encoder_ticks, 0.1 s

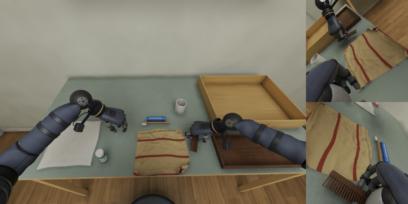R joints 34 59 -63 102 87 -45 -47, 434 -219 28, 0 0 -100, 30 95 0, 16, tips 17 25 107, 18 67 108, 6 45 64, -10 41 57, -22 41 52. L joints 29 43 -35 108 -99 80 130, 434 157 125, 0 0 -100, 1 100 0, 12, tips 15 -27 124, 15 -66 126, 6 -43 75, -10 -40 66, -21 -39 60. Torso joints 806. Base. Head 0 49. Camera 128 0 674, 66 0 -75, 0 -100 0
2439,2722,1335,3205,3034,1535,1515,16,17,25,107,18,67,108,6,45,64,-10,41,57,-22,41,52,2379,2537,1645,3275,922,2963,3524,12,15,-27,124,15,-66,126,6,-43,75,-10,-40,66,-21,-39,60,806,0,0,2048,2048,2602

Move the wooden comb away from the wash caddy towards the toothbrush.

2423,2720,1328,3253,2908,1580,1704,1,17,28,106,18,63,106,6,45,64,-10,42,57,-21,40,52,2379,2537,1645,3276,922,2963,3524,13,15,-27,124,15,-67,126,6,-43,75,-10,-40,66,-21,-39,60,806,0,0,2048,2048,2602
